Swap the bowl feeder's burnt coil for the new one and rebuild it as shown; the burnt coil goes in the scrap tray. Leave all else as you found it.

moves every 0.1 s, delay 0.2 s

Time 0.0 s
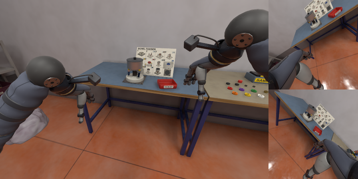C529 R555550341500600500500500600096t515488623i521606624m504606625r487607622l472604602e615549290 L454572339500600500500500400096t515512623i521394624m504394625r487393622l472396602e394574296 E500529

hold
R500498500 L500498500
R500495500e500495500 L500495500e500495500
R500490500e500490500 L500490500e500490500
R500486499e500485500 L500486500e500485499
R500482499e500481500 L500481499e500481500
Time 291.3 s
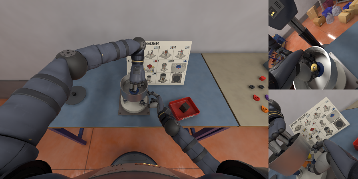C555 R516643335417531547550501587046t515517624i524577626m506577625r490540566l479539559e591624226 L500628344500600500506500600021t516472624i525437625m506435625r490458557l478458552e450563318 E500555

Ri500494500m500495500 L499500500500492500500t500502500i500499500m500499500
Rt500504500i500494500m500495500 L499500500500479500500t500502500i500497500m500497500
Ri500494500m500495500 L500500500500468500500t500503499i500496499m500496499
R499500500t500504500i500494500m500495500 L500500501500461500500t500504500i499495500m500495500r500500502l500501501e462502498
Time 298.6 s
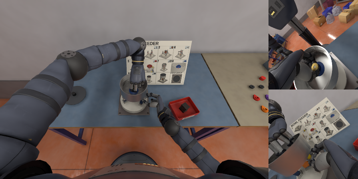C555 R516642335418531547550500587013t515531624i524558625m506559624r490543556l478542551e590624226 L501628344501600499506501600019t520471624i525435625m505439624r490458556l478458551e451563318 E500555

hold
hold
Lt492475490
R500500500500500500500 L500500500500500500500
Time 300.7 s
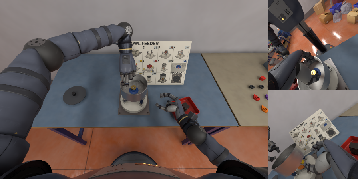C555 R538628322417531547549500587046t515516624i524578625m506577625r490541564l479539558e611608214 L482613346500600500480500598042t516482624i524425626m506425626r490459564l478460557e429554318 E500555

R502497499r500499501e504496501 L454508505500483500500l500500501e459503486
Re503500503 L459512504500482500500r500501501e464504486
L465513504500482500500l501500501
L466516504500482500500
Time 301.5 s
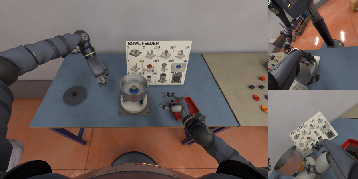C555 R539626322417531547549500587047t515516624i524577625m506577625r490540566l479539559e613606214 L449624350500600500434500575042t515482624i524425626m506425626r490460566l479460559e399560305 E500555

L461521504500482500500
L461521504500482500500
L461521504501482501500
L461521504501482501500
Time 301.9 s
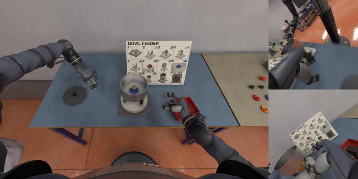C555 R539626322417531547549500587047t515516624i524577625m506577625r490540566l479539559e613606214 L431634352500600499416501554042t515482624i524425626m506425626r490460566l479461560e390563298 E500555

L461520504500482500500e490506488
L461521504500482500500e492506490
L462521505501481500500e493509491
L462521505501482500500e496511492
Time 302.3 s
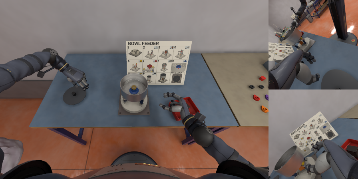C555 R539626322417531547549500587047t515516624i524577625m506577625r490540566l479539559e613606214 L412644354500600500403500525042t515482624i524425626m506425626r490460566l479461560e386567292 E500555

L463520504500483500500e500510494
L471516503500486501500
L481510502500491501500
L491505501500496500500
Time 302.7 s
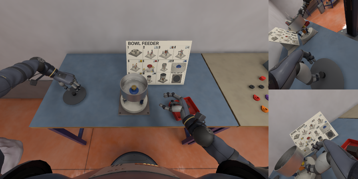C555 R539626322417531547549500587047t515516624i524577625m506577625r490540566l479539559e613606214 L398652355500600500400500502042t515482624i524425626m506425626r490460566l479461560e386571290 E500555

hold
hold
hold
L500508500
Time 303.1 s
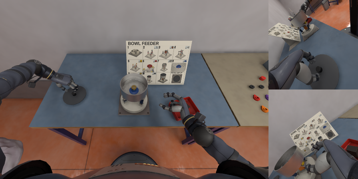C555 R539626322417531547549500587047t515516624i524577625m506577625r490540566l479539559e613606214 L397653356500600500400500500042t515482624i524425626m506425626r490460566l479461560e386572290 E500555

L500516500
L501518500
L501515501
L500512500
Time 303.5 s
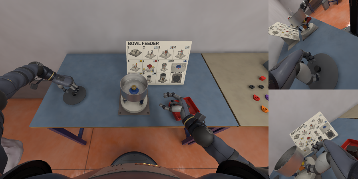C555 R539626322417531547549500587047t515516624i524577625m506577625r490540566l479539559e613606214 L397659356500600499400500500042t515482624i524425626m506425626r490460566l479461560e389576292 E500555

L500509500
L500506500
L501502500
hold
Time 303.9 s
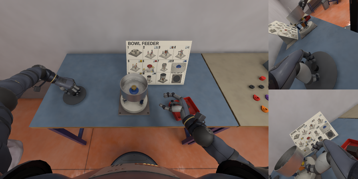C555 R539626322417531547549500587047t515516624i524577625m506577625r490540566l479539559e613606214 L397662356500600500400500500042t515482624i524425626m506425626r490460566l479461560e393579294 E500555

hold
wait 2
Lt500495500i500506500m500506500
hold
Li500506500m500506500
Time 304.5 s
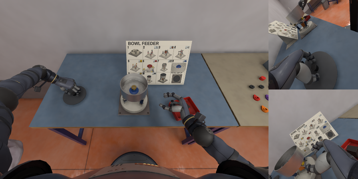C555 R539626322417531547549500587047t515516624i524577625m506577625r490540566l479539559e613606214 L397662356500600500400500500040t516481624i524426626m506426626r490460566l479461560e392579293 E500555

Lt499496500i500506500m500506500
Li500506500m500506500
Lt500496500i500506500m500506500
Lt500496500i500506500m500506500
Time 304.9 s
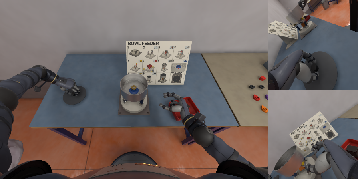C555 R539626322417531547549500587047t515516624i524577625m506577625r490540566l479539559e613606214 L397662356500600500400500500026t515475624i524435626m506434626r490460566l479461560e392579293 E500555

Lt500496500i500506499m500506499
Lt500496500i500506499m500506499
Lt500497499i499502499m500502499
Lt501488497i499505499m500505498r500499498l500500498
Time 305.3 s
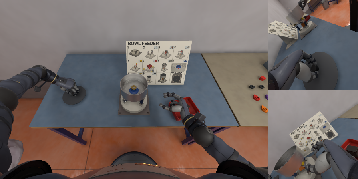C555 R539626322417531547549500587047t515516624i524577625m506577625r490540566l479539559e613606214 L397662356500600500400500500018t515473625i524441625m506440626r490460566l479461560e392579293 E500555

Lt502480494i498508497m499508496r500500497l501500497
Lt502478493i498510496m499510495
Lt502478493i498511496m499511495r500500497l501499497
Lr500500497
Ll501499498
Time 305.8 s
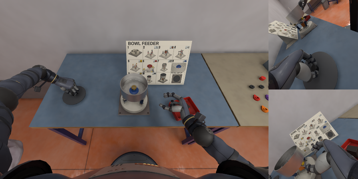C555 R539626322417531547549500587047t515516624i524577625m506577625r490540566l479539559e613606214 L397662356500600500400500500016t515471624i524441625m506440625r490460563l479461557e392579293 E500555

Lr500500497l500500498
hold
Lr500499497l500500498
L500493500
L502480500
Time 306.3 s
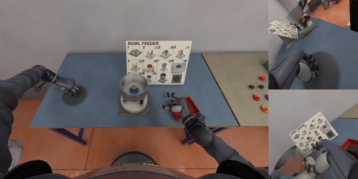C555 R539626322417531547549500587047t515516624i524577625m506577625r490540566l479539559e613606214 L397662356500600500400500500015t515471624i524441625m505440625r490460559l479460553e392579293 E500555

L510470499501497500500r499499498l500499499
L523468497500492500500e471473480
L534468495500489500500
L541469495500487500500r500498499l500499499
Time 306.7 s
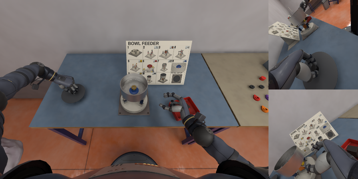C555 R539626322417531547549500587047t515516624i524577625m506577625r490540566l479539559e613606214 L402652355500600500400500494015t515471624i524441625m505440625r490459557l479459552e383571287 E500555

L544469495500486500500
L545469495500486499500
L544469494500487499500e492482492
L544469494500487499500e495482496
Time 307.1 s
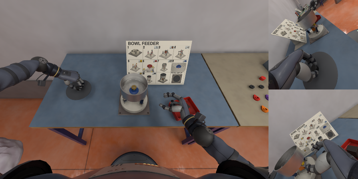C555 R539626322417531547549500587047t515516624i524577625m506577625r490540566l479539559e613606214 L420638353499600500403499474015t515471624i524441625m505440625r490457556l478458551e375562280 E500555

L544469495500486499500e498483500
L544470495500486499500e500482503
L543469495500487499500
L543469495499487500500
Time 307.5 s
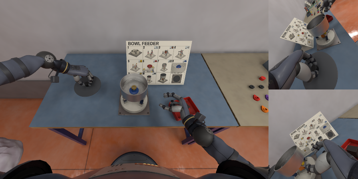C555 R539626322417531547549500587047t515516624i524577625m506577625r490540566l479539559e613606214 L439625351500600500411500455015t515471624i524441625m505440625r490457556l478458551e374554280 E500555

L545471495499486500500
L546475494500485500500
L548481494500485500500
L551489494500486499500
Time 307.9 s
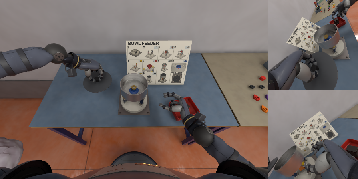C555 R539626322417531547549500587047t515516624i524577625m506577625r490540566l479539559e613606214 L456614349500600500420500440015t515471624i524441625m505440625r490457556l478458551e378547286 E500555

L552494495500486499500e531493532
L552498494500486500500
L552499494500486500500
L552500494500486499500
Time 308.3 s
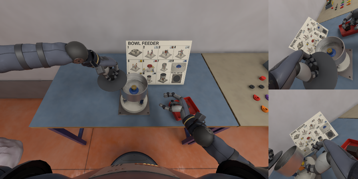C555 R539626322417531547550500587047t515516624i524577625m506577625r490540566l479539559e613606214 L478609347500600500434500425015t515471624i524441625m505440625r490457556l478458551e391544300 E500555

L543501495500489499500
L528505497500493500500t501478493
L514506498500496500500
hold
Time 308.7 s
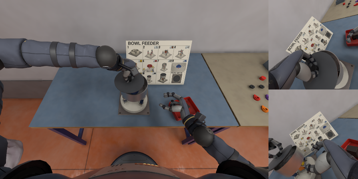C555 R539626322417531547550500587047t515516624i524577625m506577625r490540566l479539559e613606214 L498610344500600500448500414015t515471624i524441625m505440625r490457556l478458551e407547310 E500555

hold
hold
hold
L501503500
